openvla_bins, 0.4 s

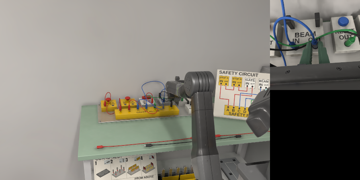R 244 60 1501, -14 35 93, 98 -6 17, 13. Base. Camera 1575, 2 -91 -41

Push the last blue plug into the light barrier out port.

127 127 128 128 128 128 0 128 128 128
